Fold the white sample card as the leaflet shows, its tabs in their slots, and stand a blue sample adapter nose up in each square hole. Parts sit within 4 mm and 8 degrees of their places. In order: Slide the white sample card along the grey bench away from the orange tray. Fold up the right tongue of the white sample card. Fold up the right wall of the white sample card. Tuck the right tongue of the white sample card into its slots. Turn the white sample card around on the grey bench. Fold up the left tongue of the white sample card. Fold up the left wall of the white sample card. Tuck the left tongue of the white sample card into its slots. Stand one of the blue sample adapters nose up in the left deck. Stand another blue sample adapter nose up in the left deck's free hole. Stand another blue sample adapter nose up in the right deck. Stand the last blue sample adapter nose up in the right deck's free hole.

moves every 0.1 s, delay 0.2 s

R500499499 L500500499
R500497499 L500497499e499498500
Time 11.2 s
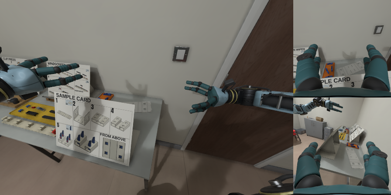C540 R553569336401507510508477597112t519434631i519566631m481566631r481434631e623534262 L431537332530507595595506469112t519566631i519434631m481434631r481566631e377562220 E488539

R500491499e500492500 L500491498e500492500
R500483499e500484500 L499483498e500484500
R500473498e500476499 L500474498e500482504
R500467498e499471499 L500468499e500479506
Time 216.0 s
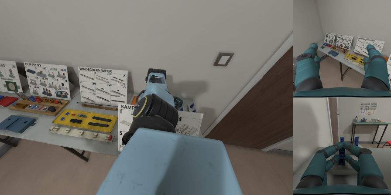C545 R571646382599506487487500401000t519497630i519507630m481512630r481487630e516573356 L399535214452507587588506547112t519566631i519434631m481434631r481566631e466562109 E420544

hold
hold
R501500499
hold
hold
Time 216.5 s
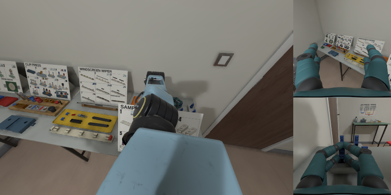C545 R571647382599506487487500401000t519497630i519507630m481512630r481487630e515575356 L399535214452507587588506548112t519566631i519434631m481434631r481566631e466562109 E420544

hold
Rt500518489i500473482m500471483r500529484
Rt500510493i500481488m500479489r500521489
Rt500494499i500499497m500496497r500505497
Rt500483501i500513500m500508500r500493500
Rt500483502i500515502m500510501r500491501
Rm500510501r500491501
Ri500507501m500506501r500495501
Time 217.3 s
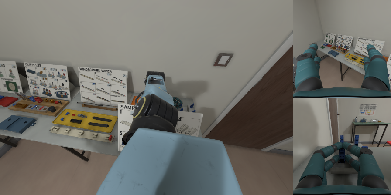C545 R571647382599506487487500401007t519488630i519511629m481515630r481484630e515575356 L399535214452507587588506548112t519566631i519434631m481434631r481566631e466562109 E420544

Rm500502500
R499499499
R492496500500500502500m500499500
R485491501500500505500r500501500
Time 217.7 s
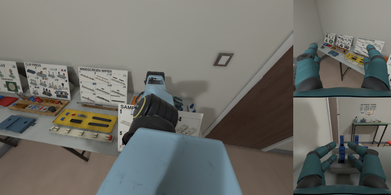C545 R571647382599506487487500401026t519479631i519521631m481522631r481478631e515575356 L399535214452507587588506548112t519566631i519434631m481434631r481566631e466562109 E420544

R485478502501500509500
R489465501502500514500
R500452499503500520500
R506447497503500524500
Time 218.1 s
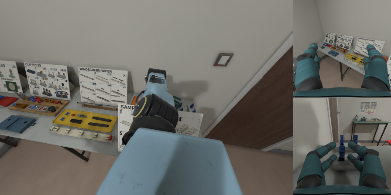C545 R567644383598512487487500401026t519479631i519521631m481522631r481479631e520566357 L399535214452507587588506548112t519566631i519434631m481434631r481566631e466562109 E420544

R500453494504501526500
R487464493504500526500e550448470
R475475492504500525500
R467483492503500525500
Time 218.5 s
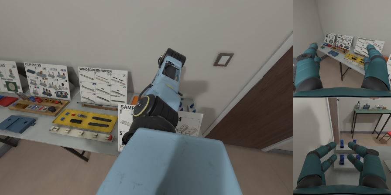C544 R565629382591540488487500401026t519479631i519521631m481521631r481479631e537543351 L399535214452507587588506548112t519566631i519434631m481434631r481566631e466562109 E420544

R463488493503501525500
R462492493503501524500
R472495495502501518500
R483497497501500511500
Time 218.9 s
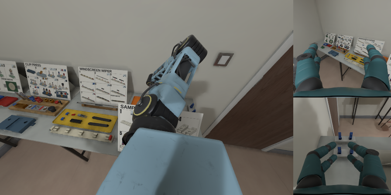C544 R556625380579560490488500401026t519479631i519521631m481521631r481479631e547536344 L399534214452507587588506548112t519566631i519434631m481434631r481566631e466562109 E420544

R493499498
hold
hold
hold
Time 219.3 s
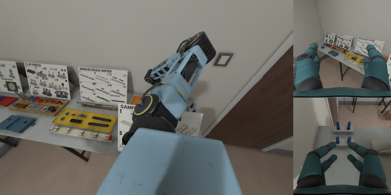C544 R550624379571570491488500401026t519479631i519521631m481521631r481479631e549534342 L399534214452507587588506548112t519566631i519434631m481434631r481566631e466562109 E420544

R510512492499501489500
R519524485497501478500
R523533480496501469500
R522534479495501466500
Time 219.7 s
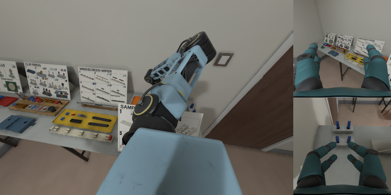C544 R551626378574567490487500401026t519479631i519521631m481521631r481479631e546536345 L399534214452507587588506548112t519566631i519434631m481434631r481566631e466562109 E420544

R518532479495500464500
R514530479496500465500
R514532483496500469500
R515534488497500474500
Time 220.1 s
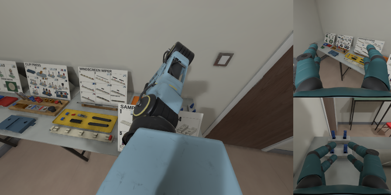C545 R558636372593535486485499401026t519479631i519521631m481521631r481479631e531551355 L399534214452508587588506547112t519566631i519434631m481434631r481566631e466562109 E420544

R518529493498499482500
R519521495499499488500
R518512496
R516506497
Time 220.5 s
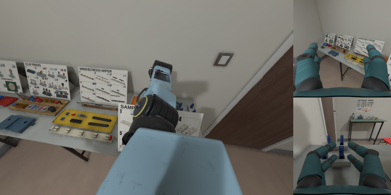C545 R563645368599508485485500401026t519479631i519521631m481521631r481479631e519568357 L399534214452508587588506547112t519566631i519434631m481434631r481566631e466562109 E420544

R511503498
R506501498500500500500
hold
hold
